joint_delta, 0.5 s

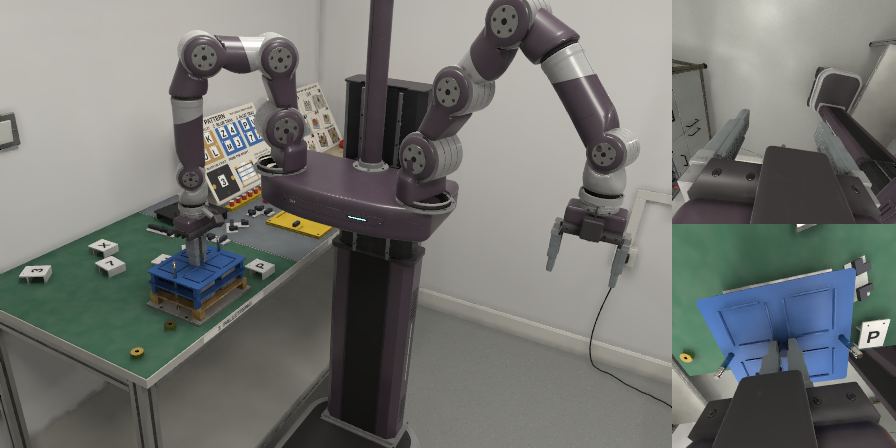R joints 41 4 71 104 10 1 40, 223 -327 116, 0 0 -100, -100 0 0, 14. L joints 72 22 0 116 0 42 -72, 174 528 323, 0 0 -100, 0 -100 0, 94. Torso joints 840. Base. Camera 1167 548 817, -80 -42 -43, -48 88 4

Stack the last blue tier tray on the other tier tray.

R501498505494501501498486 L500499500500500500500500 B500500500
